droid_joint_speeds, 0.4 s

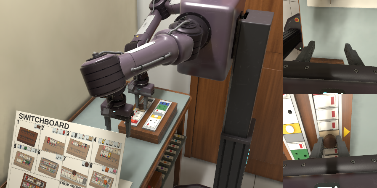R joints 74 20 -111 105 -68 -21 82, 334 -42 93, 0 0 -100, 100 1 0, 29. L joints 96 71 -123 134 -69 -17 -120, 294 261 180, 0 0 -100, 100 2 0, 70. Torso joints 845. Base. Camera -171 1081 935, 35 -77 -53, -91 -40 -1

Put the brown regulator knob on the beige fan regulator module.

[-0.01, 0.00, -0.01, -0.02, 0.02, -0.01, -0.02, 1.00, 0.00, 0.00, 0.00, 0.00, 0.00, 0.00, 0.00, 0.37, 0.000, 0.000, 0.000, 0.000]
